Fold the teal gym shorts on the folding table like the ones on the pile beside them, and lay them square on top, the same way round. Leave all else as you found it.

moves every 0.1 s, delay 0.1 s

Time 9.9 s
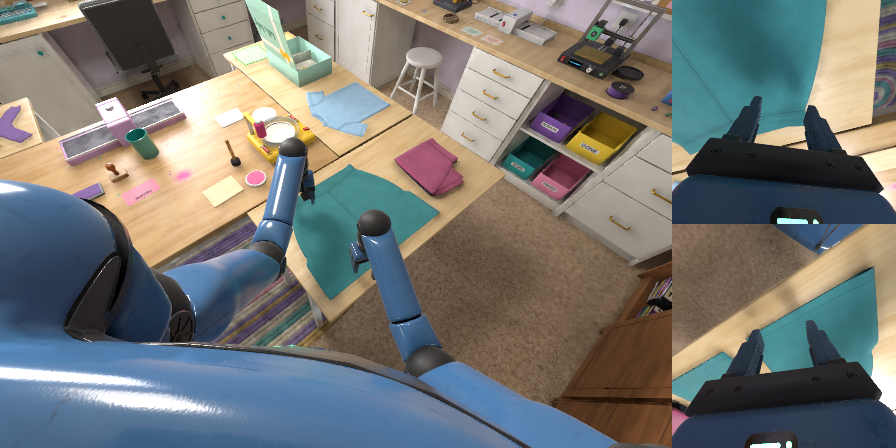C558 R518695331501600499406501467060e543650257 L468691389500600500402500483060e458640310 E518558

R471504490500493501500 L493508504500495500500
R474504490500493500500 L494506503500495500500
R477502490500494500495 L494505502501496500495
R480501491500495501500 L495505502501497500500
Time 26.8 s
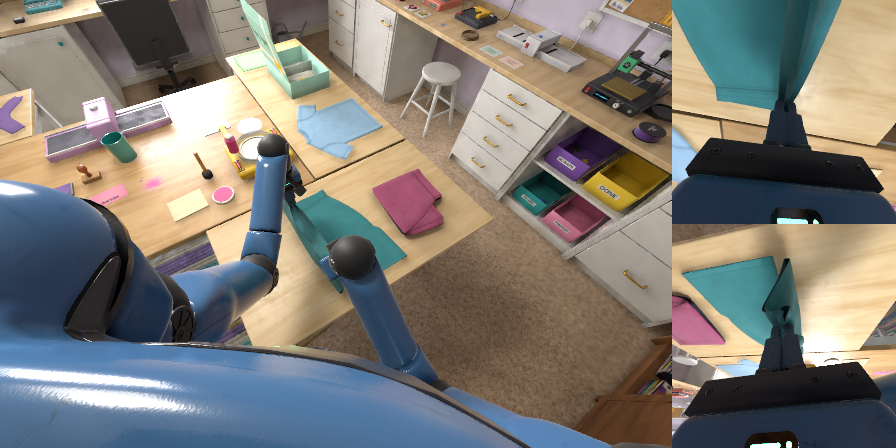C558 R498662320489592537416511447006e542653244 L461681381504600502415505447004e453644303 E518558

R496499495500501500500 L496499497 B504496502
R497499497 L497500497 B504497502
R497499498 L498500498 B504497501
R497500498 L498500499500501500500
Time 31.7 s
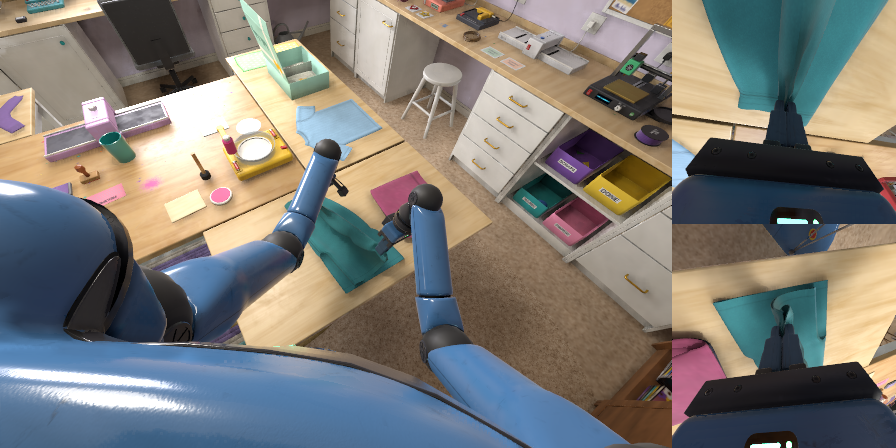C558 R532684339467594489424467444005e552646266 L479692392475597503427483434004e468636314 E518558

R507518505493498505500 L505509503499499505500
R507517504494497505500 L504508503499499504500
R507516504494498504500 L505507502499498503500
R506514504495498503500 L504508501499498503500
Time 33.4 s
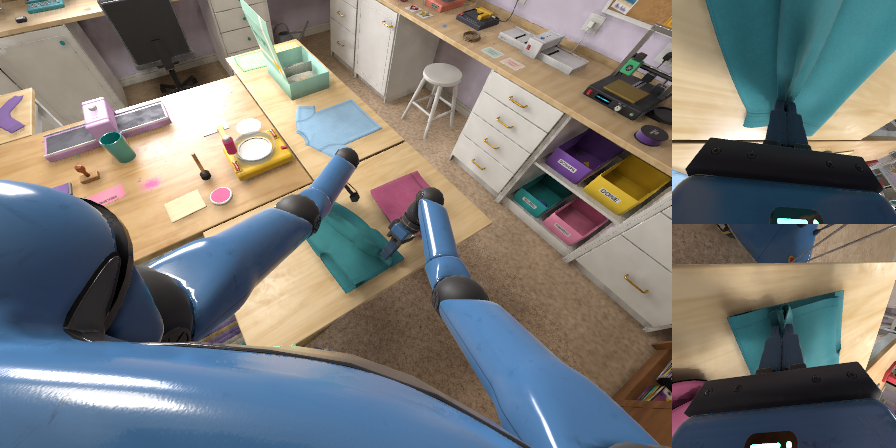C558 R538702343455582465435443449005e558633287 L483702395461592497434470431004e478620327 E518558

R499497499 L498498499
R497493498501500499500 L497496497500500499500
R495492497502501499500 L496495496
R495492496503501499500 L495495496500500499500
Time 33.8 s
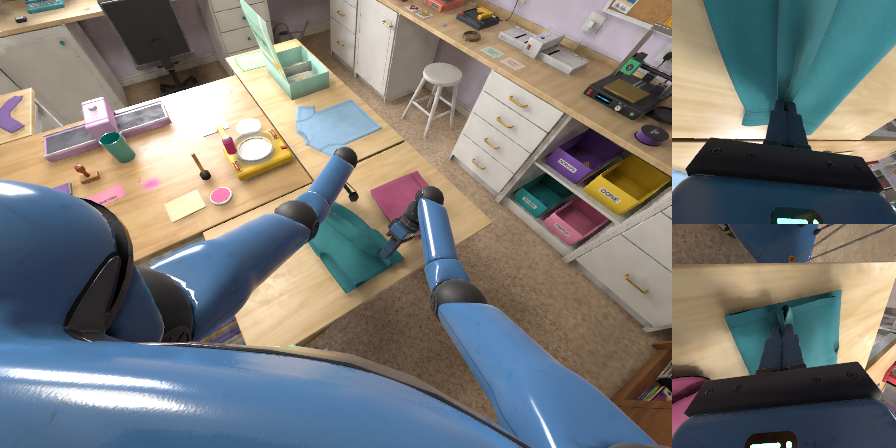C558 R537700343456583466435444449005e557634285 L482701394462593497434471431004e476623325 E518558

R494491496503501498500 L496495497501500498500
R494490496503501498500 L496494497501500498500
R493489496503501498500 L495493496500501498500
R492488495503501498500 L495493496500501497500
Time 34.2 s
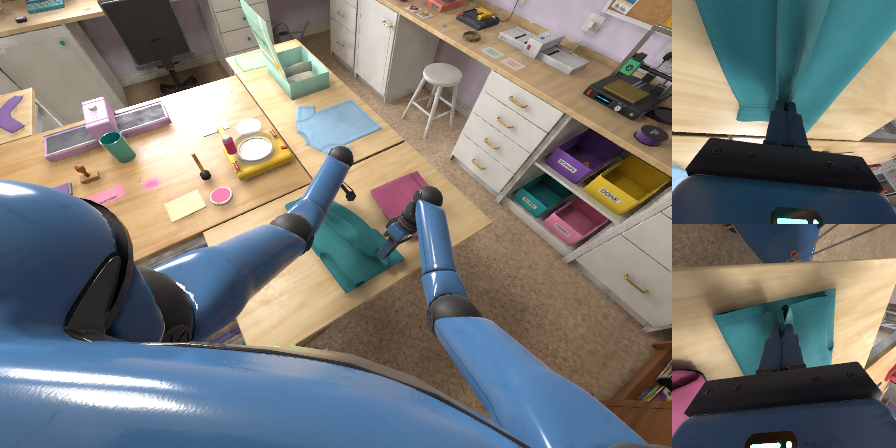C558 R534696341458586471432449447005e556639279 L481699393465594498432474431004e473628321 E518558

R491487494504502498500 L495492496501501497500
R489486494505502497500 L495492496501500497500
R488484492505502497500 L496492496501501497500
R486482490506502497500 L497492497501501497500
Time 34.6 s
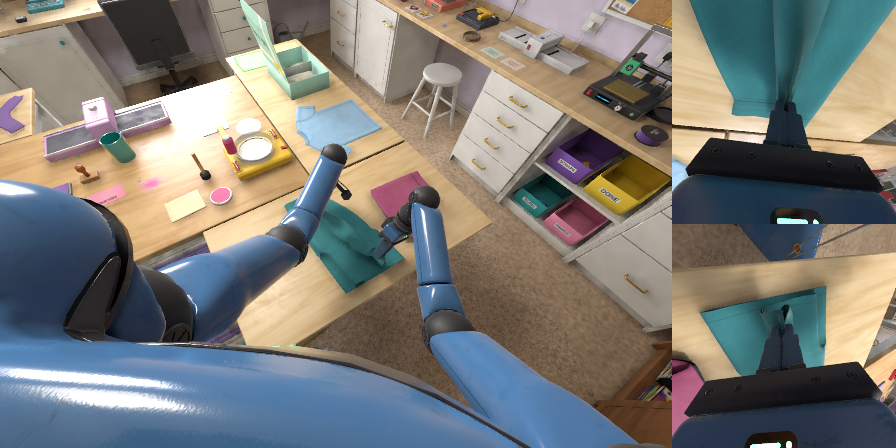C558 R530690339461589478429456446005e553643273 L478695391470595500430478432004e470633316 E518558

R484481488506502496500 L497493496500501497500
R484480488506503496500 L497494497500501497500
R487484491507503496500 L498495498500501497500
R492490494506502497500 L499496499501501498500
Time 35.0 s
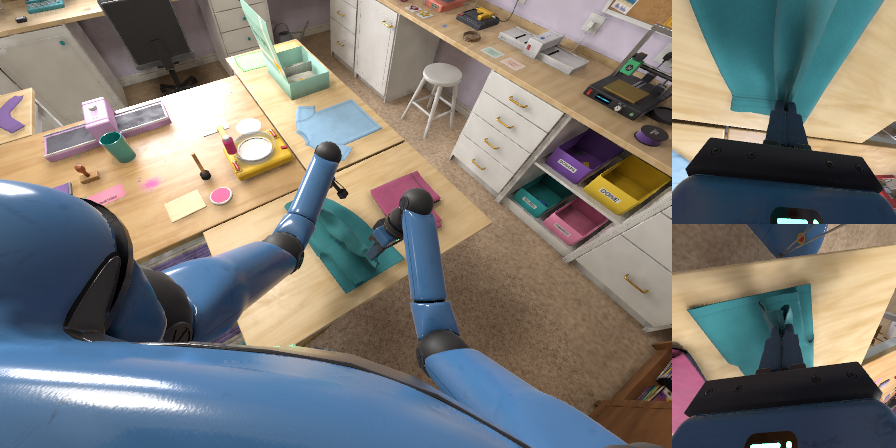C558 R523682334466593489424466445005e550647264 L477692390475597501428482433004e468636313 E518558

R499499498500500500500 L501499500500500500500
R506508503495498504500 L503503502500500503500
R512516507493497505500 L506507504500499505500
R514521509492497505500 L507509504499499504500
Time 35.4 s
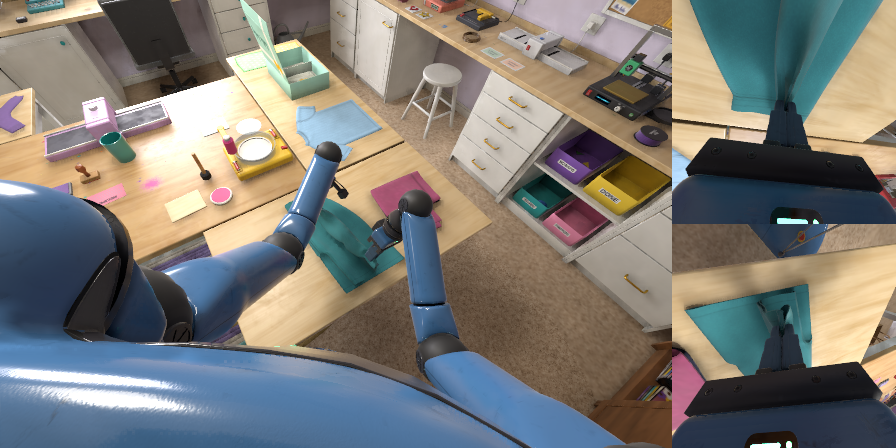C558 R524683334465593487425464445005e550648263 L478693391473596502428481433004e468636314 E518558

R514521508493497505500 L506509504499499504500
R512518507494498504500 L506509503500499504500
R509516505494498503500 L505508502500499503500
R508514503495498503500 L504506502499499502500
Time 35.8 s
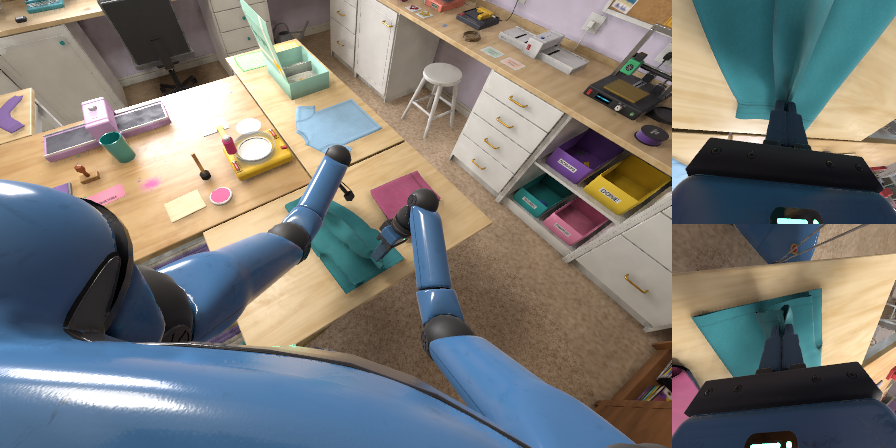C558 R529692337459588476430453446005e553644270 L481697392467594500431476432004e472632317 E518558

R507513503496498502500 L503506501499499502500
R507512504497499502500 L503505501500499502500
R505511503497499502500 L503505500500499502500
R504509501497499501500 L502504500
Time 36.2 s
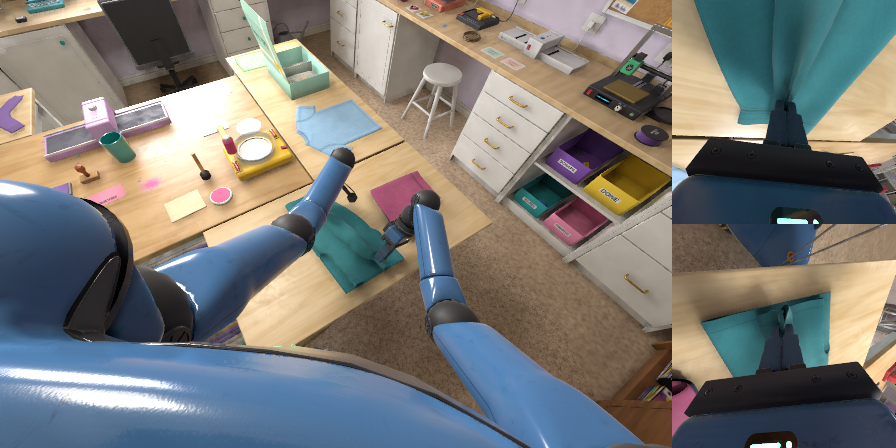C558 R533698339456584469434446448005e555640277 L482700393464593499433473431004e474628320 E518558

R503507501498499501500 L501503500499500501500
R503507501498499501500 L501502501499499501500
R503506501 L501502501500499501500
R502504501499499501500 L500503501500500501500
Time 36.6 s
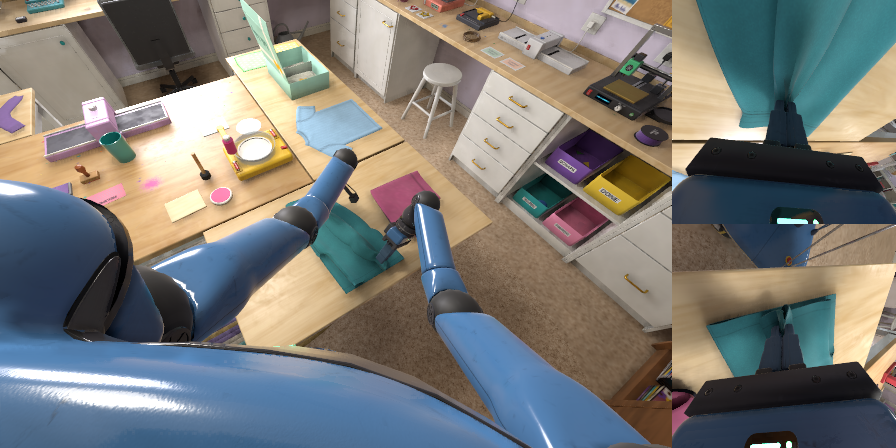C558 R534701339455582465435443449005e556637281 L483701393462593497434471431004e476625323 E518558

R501502501
hold
hold
hold
R497497498501501499500 L498498499
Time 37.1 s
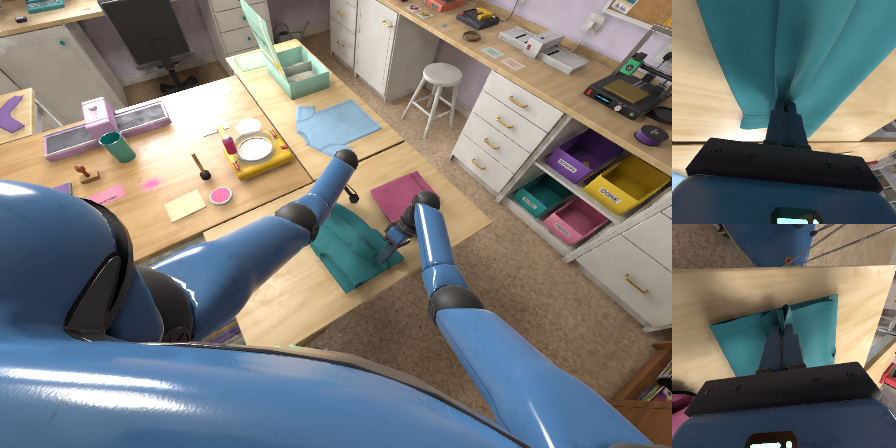C558 R534702340455582464436442449005e556636283 L483702393462592497434471431004e476624324 E518558

R494493496503501498500 L497497498500500499500
R492490495504501498500 L496496497500501498500
R491489495505502498500 L495494497
R491488494505502497500 L495494497500501498500
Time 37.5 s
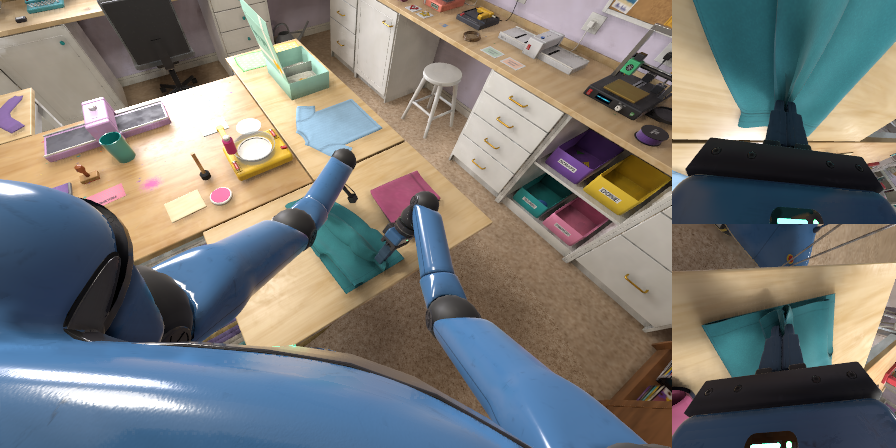C558 R532700338456584468434446448005e555640278 L482701393463593498433472431004e475627322 E518558

R491488493505502497500 L495495497501501498500
R491488494506502498500 L494494497501501498500
R490487494507502497500 L494493496500501497500
R488485493507502496500 L493493495501501497500
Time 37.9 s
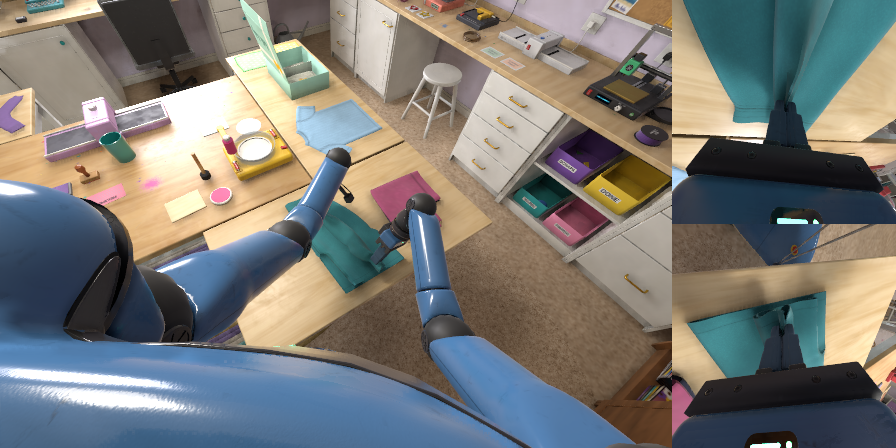C558 R528695336459588477430454445005e553645269 L479699391466594499431475432004e472632318 E518558

R487483493508503496500 L492493494501501497500
R486481492509503496500 L491491494501502496500
R484478490510503496500 L490490495501502496500
R483477489511504495495 L489489494501502496500
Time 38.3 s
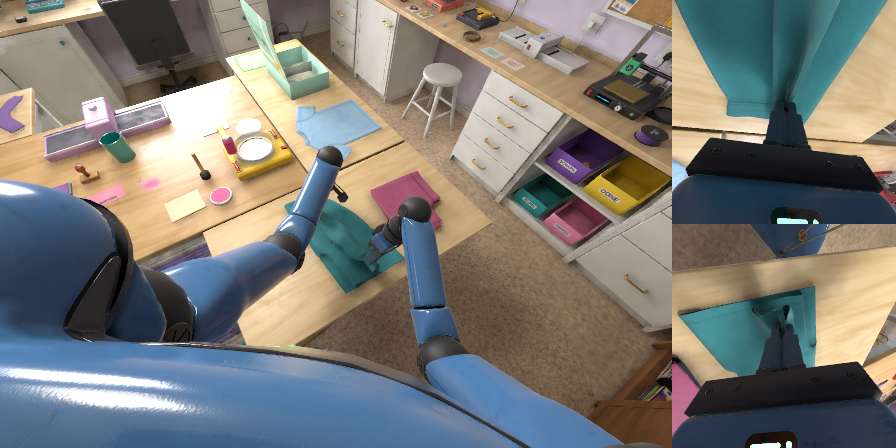C558 R523687333465593491425466443005e550649260 L476695389472596501428480434004e468637312 E518558

R482478489511504495500 L488488493500502495500
R481477488510503495500 L487488493500503494500
R480475488510503495500 L485487493500504494500
R478475488510503494500 L485486491500504494500
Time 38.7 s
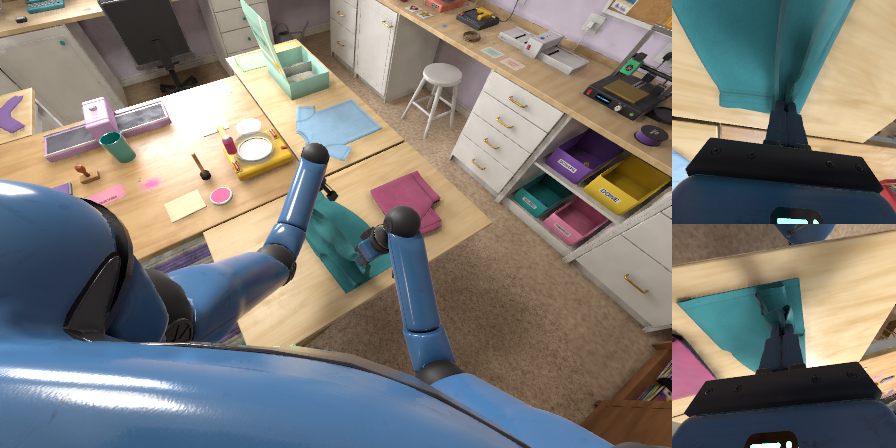C558 R515677328472596508420482443004e548652251 L471690386480598503424486436004e463641308 E518558

R477477488510503494500 L486486490500504493500
R479480489511503494500 L487488492500505493500
R483484490510503494500 L487491494500505494500
R484489490507502496500 L488493495500503495500
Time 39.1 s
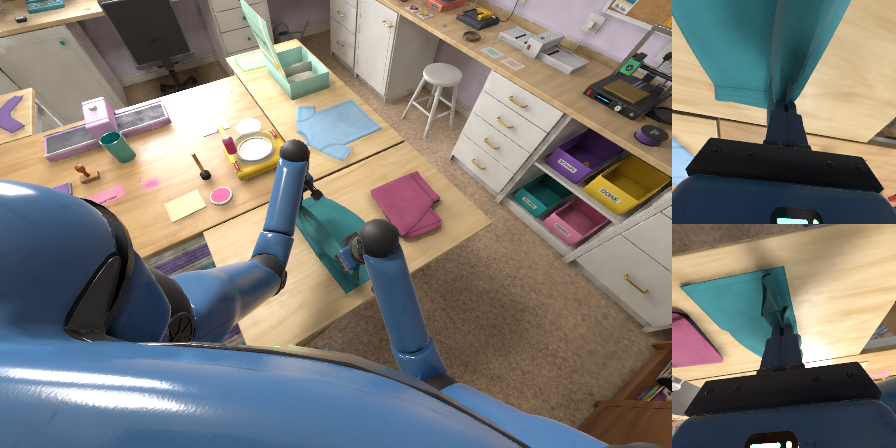C558 R505667323482595525416499446004e545653246 L465684382491599504419495442004e458644303 E518558

R484493490504501498500 L489495495500502496500
R484494490503500499500 L490497495500502496500
R485494490503500498500 L491497495500502497500
R489495492502501498500 L494497496500502497500
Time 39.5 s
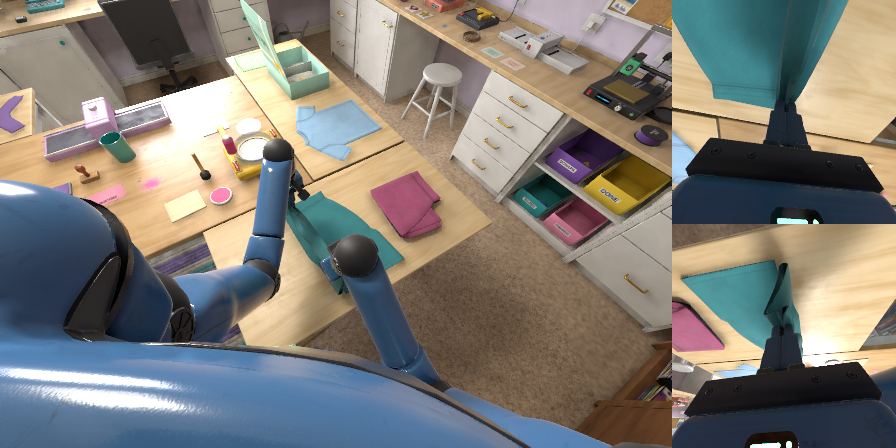C558 R498663318487593533415507448004e542653244 L459682380498600504416501445004e454646301 E518558

R493496495502501499500 L496498497500502497500
R496499497501500500500 L498500499
R499501499
R502502501498500501500 L501501501500500501500
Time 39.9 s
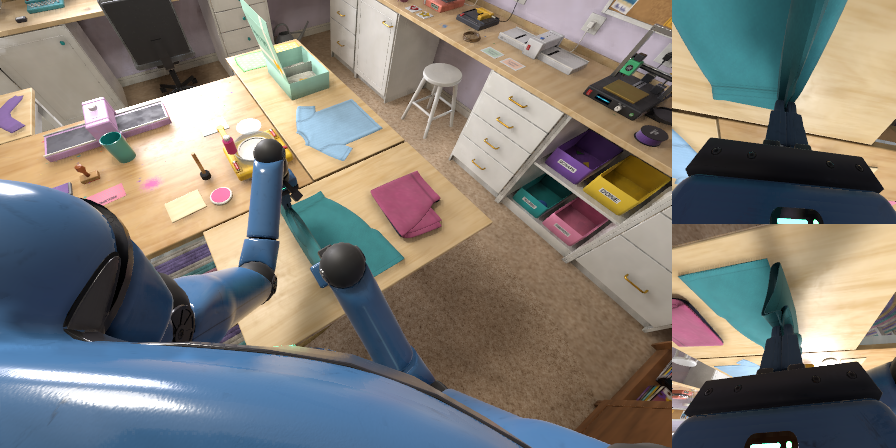C558 R494661316489593536415510449004e541653243 L458681379502600504415504447004e453646300 E518558

R504504501497500502500 L503502502500499502500
R506505501497499502500 L503502502500499502500
R507506502498499501500 L503502502
R506507503498500501500 L503503502501499501500
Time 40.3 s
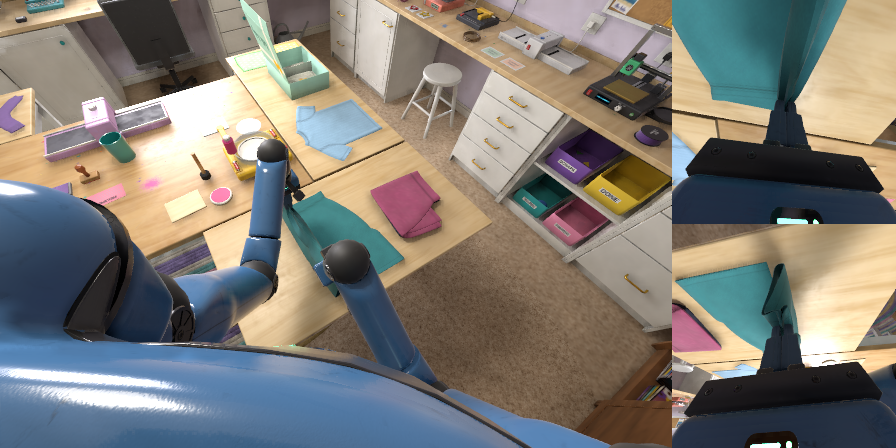C558 R495663316486594533415506448004e542653243 L458682379500600503415502447004e453646301 E518558

R506507504498500501500 L503503501501499502500
R507506504 L504503501
R508505504499500501500 L504503501
R507505503 L504502502
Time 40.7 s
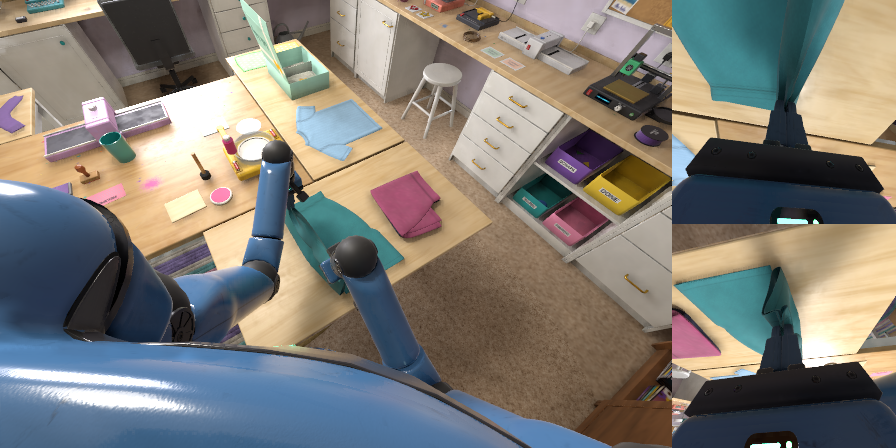C558 R498666318485594530415503447004e543653243 L460683380498600504416500446004e454646301 E518558

R507504503499500501500 L504502503500499501500
R507504503 L504502502
R506504503499500500500 L503502501
R504502501499500500500 L502501501
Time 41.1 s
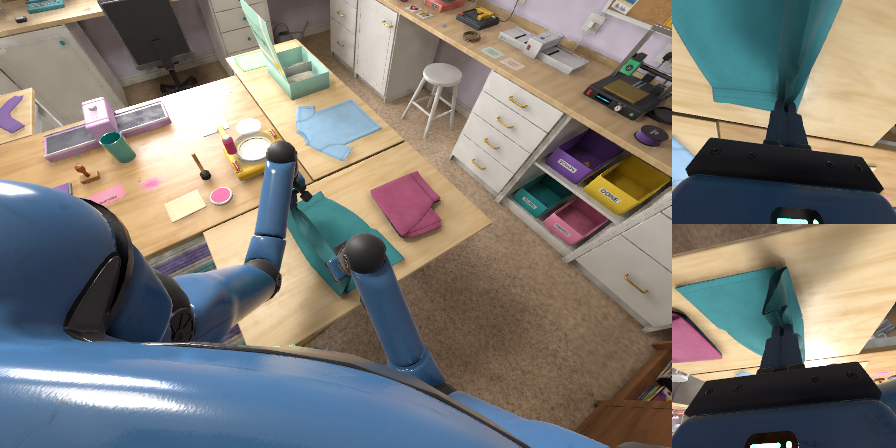C558 R501669320483594528415501447004e545653243 L462685381497600504417499445004e455645302 E518558

R501500500
hold
hold
hold
hold
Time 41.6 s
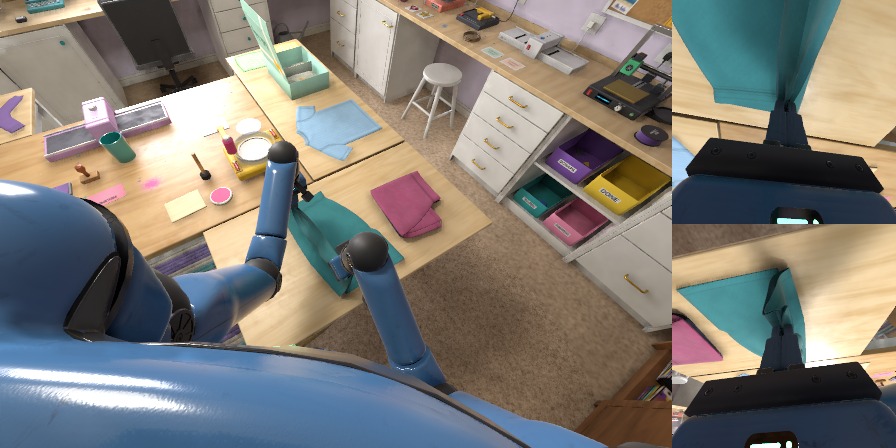C558 R502669320483595528415500447004e545653243 L462685381497600504417499445004e455645302 E518558

hold
R502499501499500500500 L501499501500500501500
R504500502 L502499502
R507500504498499501500 L504499504500499501500
R510499506497499502500 L506498504500498502500
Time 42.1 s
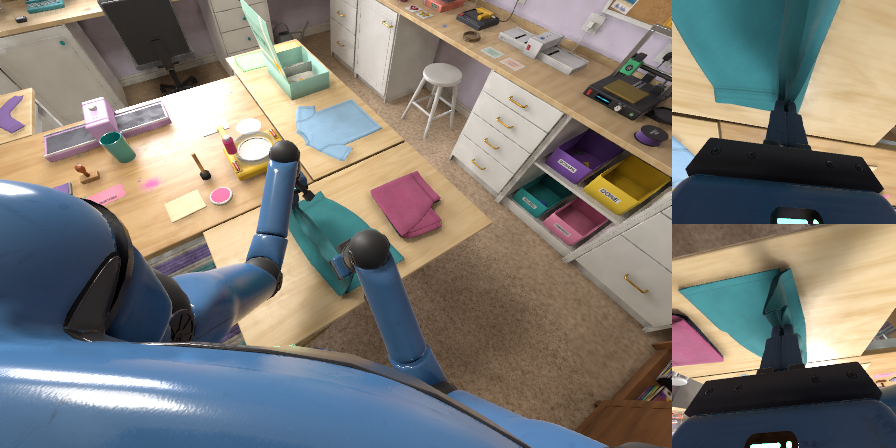C558 R504669321483595526415499447004e545653243 L463685382496600504417499445004e456645302 E518558

R512499508496499502500 L508498505501498503500
R512499509496499502500 L508498505
R511499508496499502500 L507498505500499502500
R510500506496499501500 L506499504500498502500
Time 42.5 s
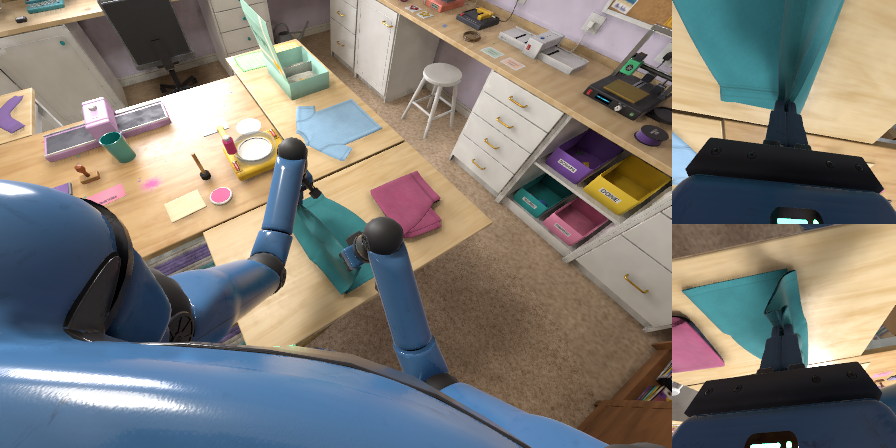C558 R509669324479596520416493446004e545653247 L466684384492600504418496443004e457644304 E518558

R508500504497500501500 L505499502
R505500503 L503498501500499501500
R503500502 L502498501
hold
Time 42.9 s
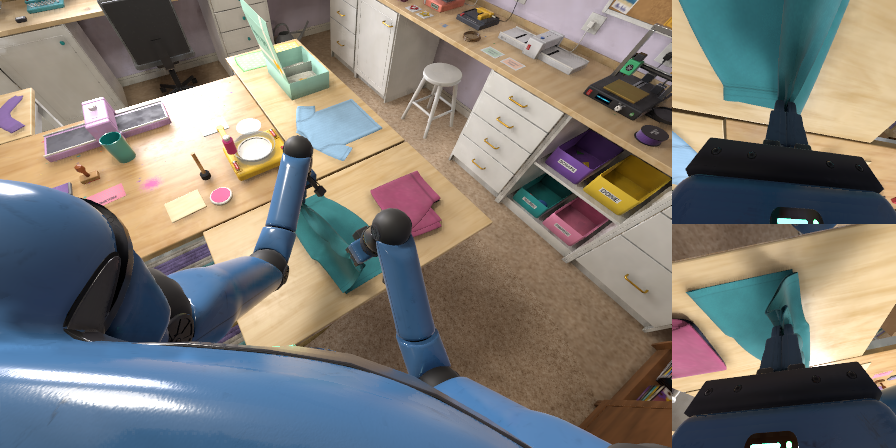C558 R512669326478596517417490446004e546652250 L468684385490599504420494441004e459642306 E518558

hold
hold
hold
R502500501499499501500 L501501500
R505500502498499501500 L503501500500500501500
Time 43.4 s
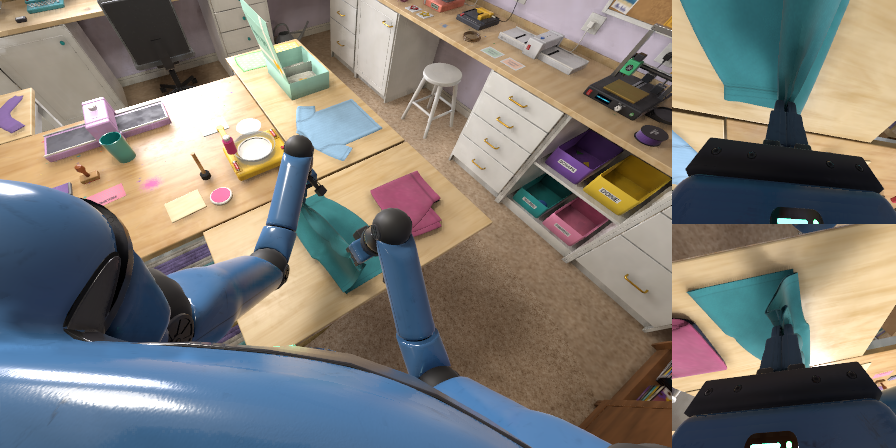C558 R512669327478596517417490446004e546652250 L468684385490599504420494441004e459642306 E518558

R507501503497499501500 L504501501501499502500
R507502503497499502500 L504502502501499502500
R508503503497499502500 L504503502500499502500
R509504504497499502500 L505504502500499502500
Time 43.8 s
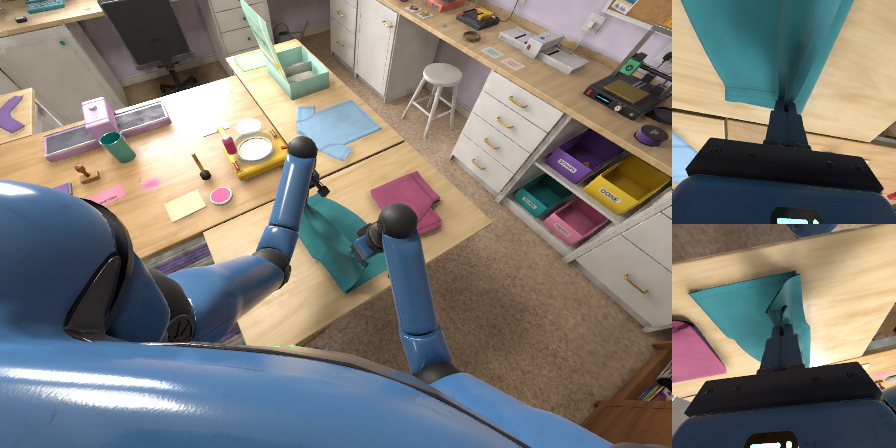C558 R514670328476596513418486445004e547651252 L470684386488599504420493440004e460642307 E518558

R510506505497499502500 L506505503501498502500
R511508506496499503500 L507506504501498503500
R513511507494498504500 L509507504500498504500
R515515507492498504500 L511509506500498504500
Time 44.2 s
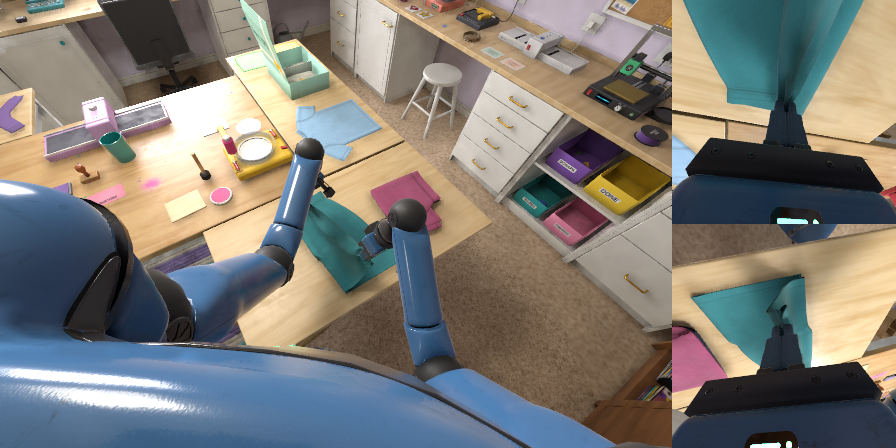C558 R519673330472596507419480444004e548651255 L472687387484599504422490438004e463641308 E518558

R516520508491497504500 L511511506500498504500
R516524509491496505500 L511512506500497505500
R516526509491497506500 L510512506500497505500
R516525509491497505500 L510512506500498505500
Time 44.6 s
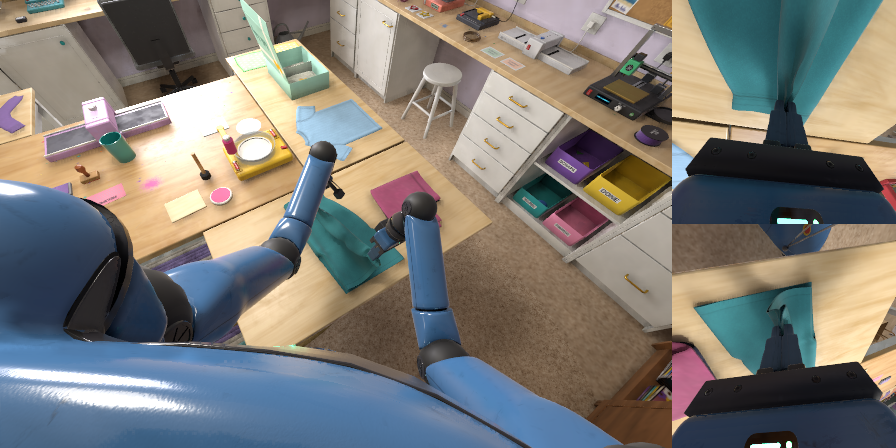C558 R526682334465593492424467444004e551648261 L477692390477597503426484435004e467638312 E518558

R514522509491497504500 L509512504499498505500
R512519508492497504500 L507511504499498505500
R510517506493497504500 L506510504499499504500
R509515503494498504500 L505508503499499503500
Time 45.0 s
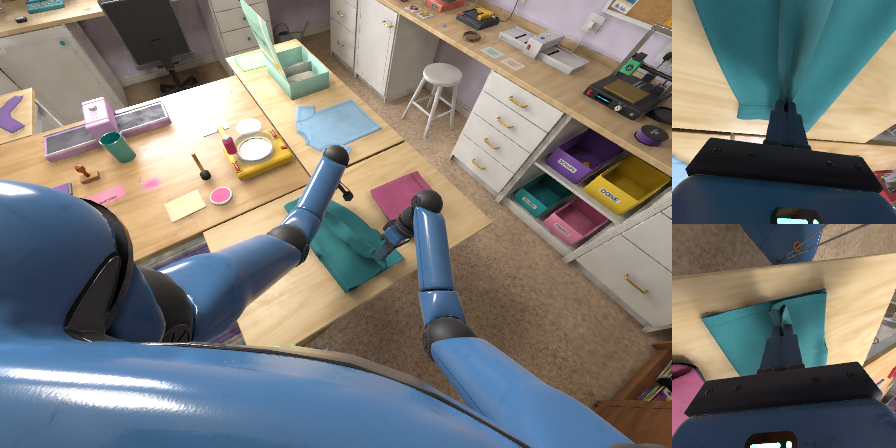C558 R532692338459588478430454446004e554644271 L481697392469595501429478433004e471632317 E518558

R507512503495498503500 L504506502499498503500
R506511503496498502500 L503505502500499503500
R505509503497498502500 L502504502500499502500
R504507502497499502500 L501504501500499502500
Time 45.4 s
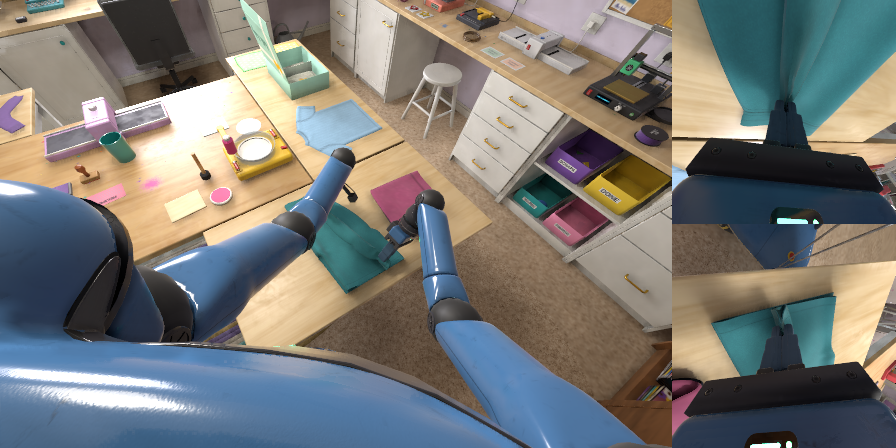C558 R535698339455584469434446448004e556639278 L483701393465594499432473432004e475627322 E518558

R503505501497499501500 L501503500
R503504500498499501500 L501503499499500501500
R503503501498499501500 L501502500499499501500
R501502501 L501501501500499501500
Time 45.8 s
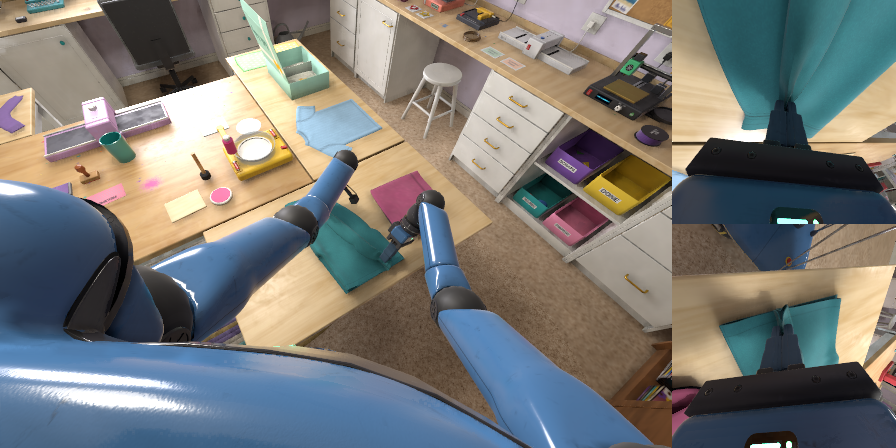C558 R537701340454581465436442449004e558636283 L483703393462593498433471432004e476624324 E518558

hold
R500500500
hold
hold
hold
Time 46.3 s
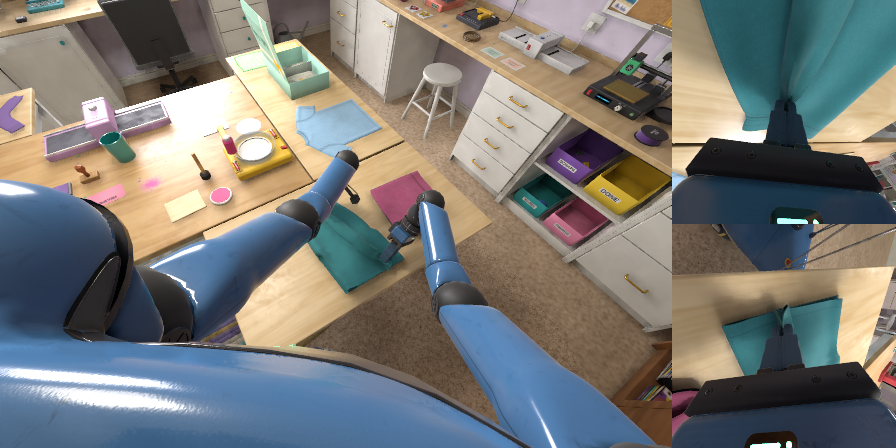C558 R537702340454581463437441450004e558635285 L484703394462592498434471431004e477622325 E518558

hold
R500500500
hold
R500500500
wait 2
R501499502498499503500 L500498500500500501500
R502499503496500505500 L501497501
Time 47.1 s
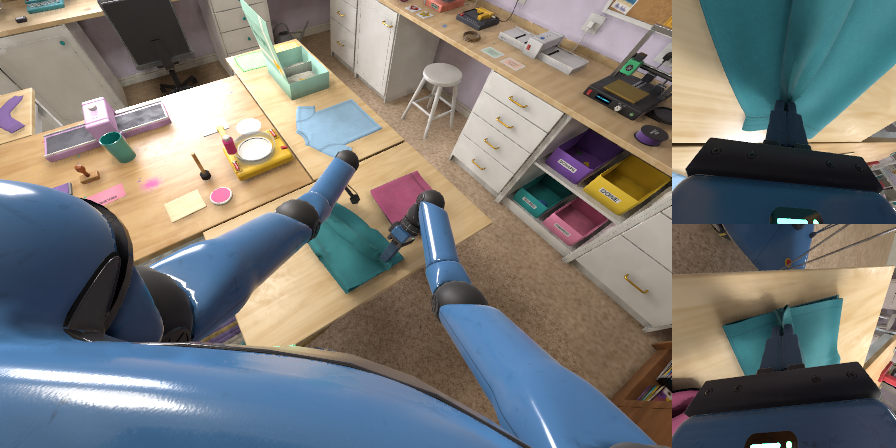C558 R537702341454580463437441450004e558634285 L484703394462592498434471431004e477622325 E518558

R503499503495500505500 L502497502
R503499502496500505515 L502498502499499500514
R501498502498500503514 L502498501
R500497500499500501528 L501497500500500500528
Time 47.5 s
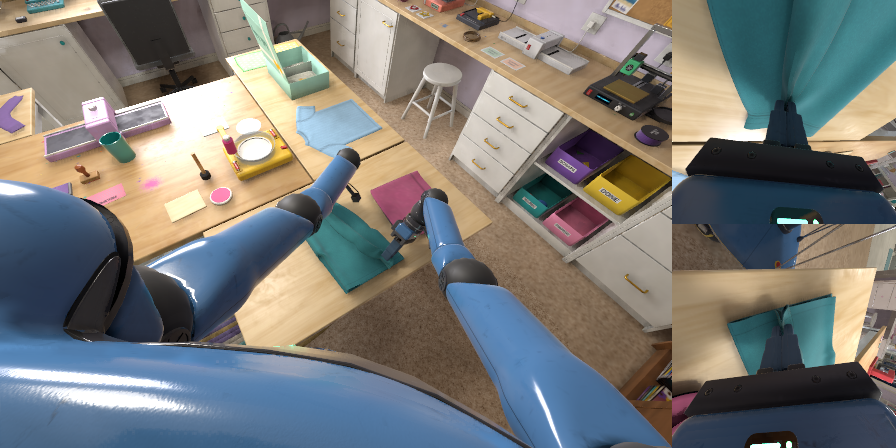C558 R538702342447574458442433454004e561626293 L484702395461592497434470431004e478620327 E518558

R500496499 L500497499
R500496498500500500534 L499496499500500500540
R499497499
R499498500 L500498500
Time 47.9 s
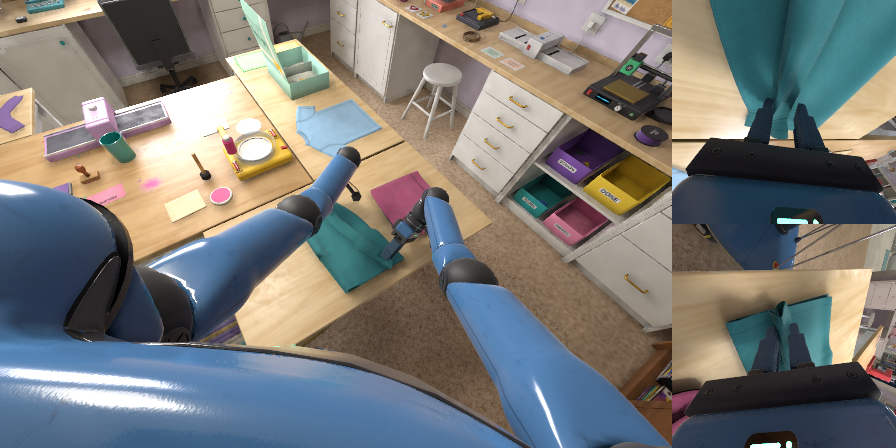C558 R538700342447574458443432454018e561626294 L484701395461592497434470431038e478620327 E518558

R501498501 L501497501
R502498500 L502497501
R504495501 L504494502
R506491503 L506490503
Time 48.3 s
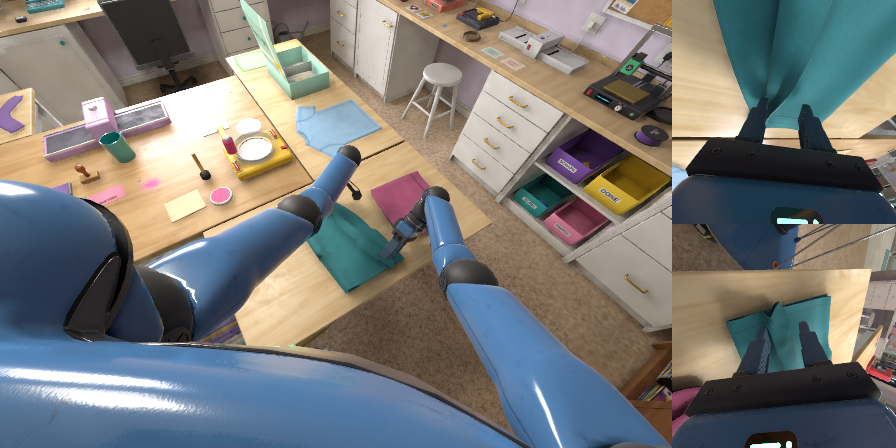C558 R539699342447574458443432454043e561626293 L485700395461592497434470431044e478620327 E518558

R507487505 L509488504
R508486505 L510487504
R507485504 L508485505
R506485504 L505485503
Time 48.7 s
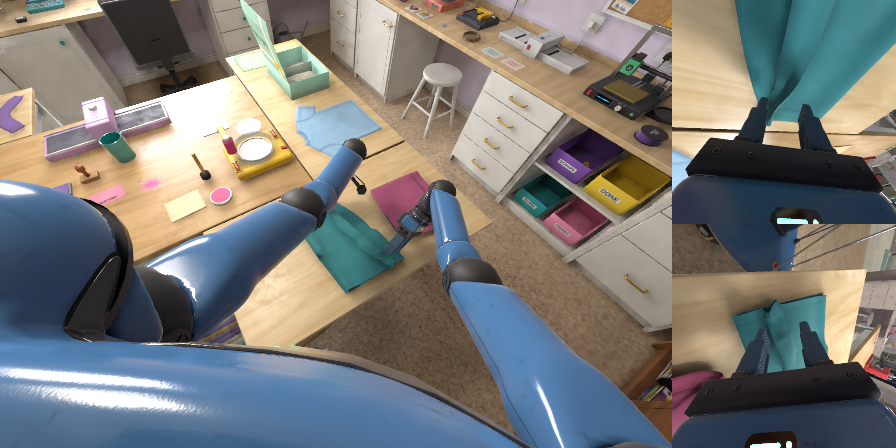C558 R542694344447574458443432454043e562626294 L489694397461592497434470431044e480617329 E518558

R504486502 L504486502
R502488501 L502489501
R501494500 L501494501
L500498500
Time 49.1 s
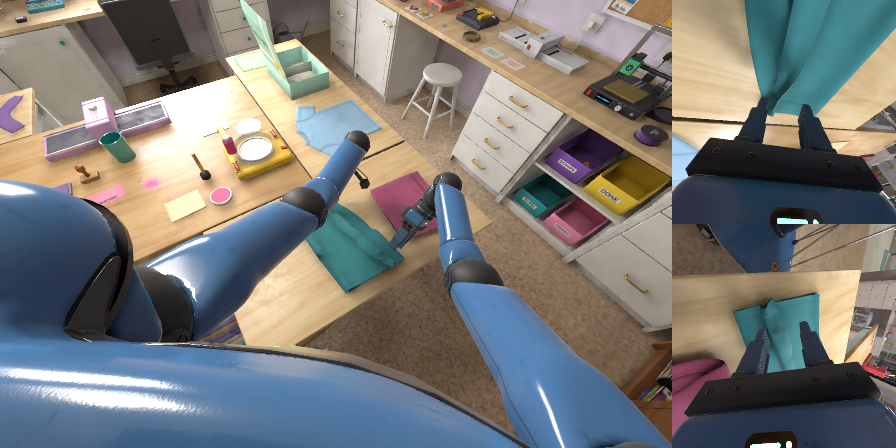C558 R543688345447574458443432454043e563626293 L490689398461592497434470431044e481616329 E518558

hold
hold
hold
hold
R496500500502501498488 L499501497501500499488
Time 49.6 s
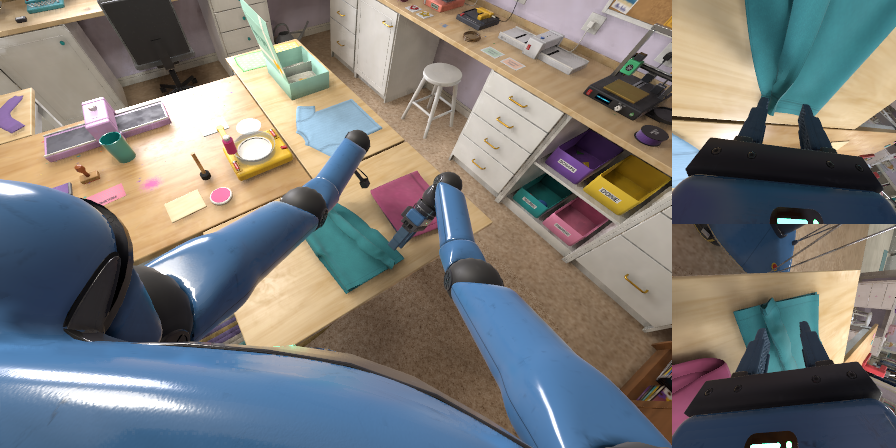C558 R544688345447574458443432454043e563626293 L490689398461592497434470431044e481616329 E518558

R491501499504501496476 L498502495501500498476
R489502498504501495500 L496503492500500497500
R489502498505501495465 L496502491500500496465
R488502498506501494500 L495504490501500496500
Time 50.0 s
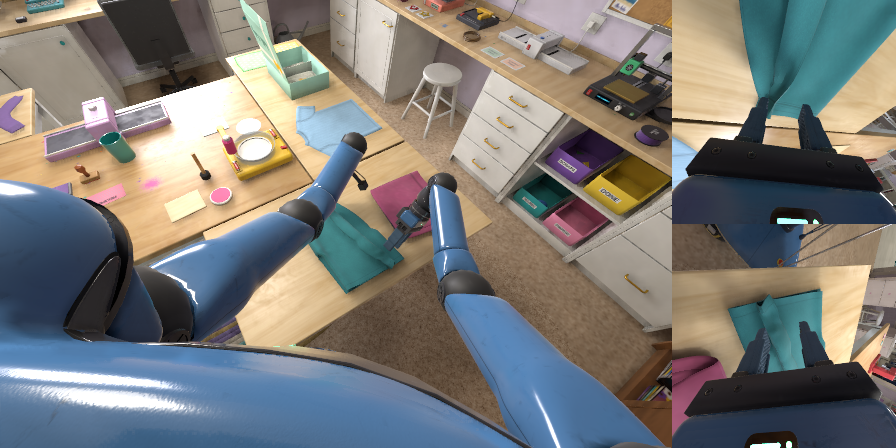C558 R540689345451579462438438451035e560631289 L489690395465593497433473431042e479622325 E518558

R486503498507502493478 L496505489501500495472
R484504498508502492500 L496506487501500494500
R482505498509502491500 L496507487501500493500
R481506499511503490500 L496508487501500492500
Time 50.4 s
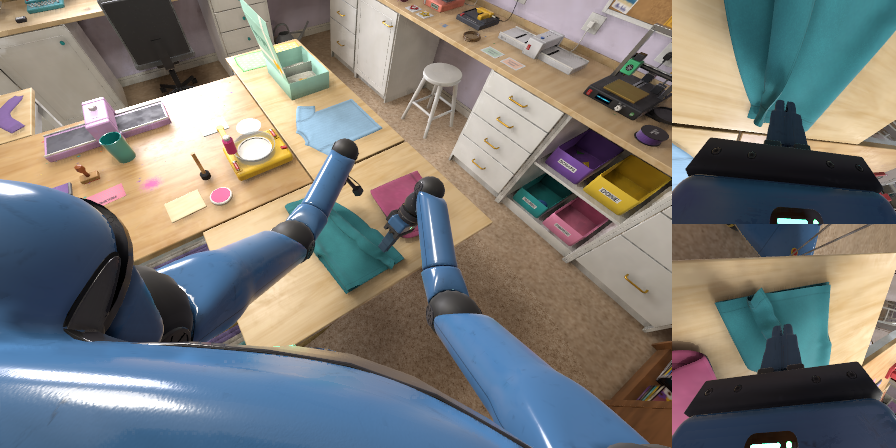C558 R533691344460588473430452447002e555638281 L487692390473596499431480430002e474631318 E518558

R481507499512503489500 L497508487501501492500
R479508498511502489500 L499509486500501492500
R477510498509502489500 L500509486500501492500
R478513498509502490500 L500510486500501492500
